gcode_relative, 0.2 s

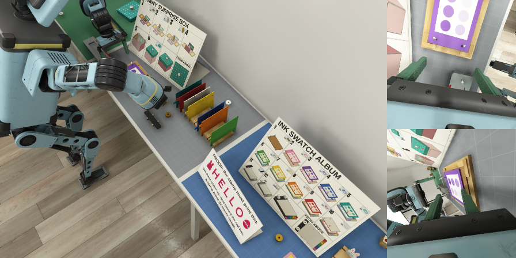R 408 -307 55, 14 91 -39, -6 -39 -92, 44. L 392 -104 64, 0 -26 -97, -100 0 0, 110. Base. Camera 7 -1226 1168, 33 42 -84, 79 -61 0

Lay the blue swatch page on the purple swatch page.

T1 G91 G1 X-2.5 Y-4.2 Z5.4 A0.0 B0.0 C-2.6 S18.5
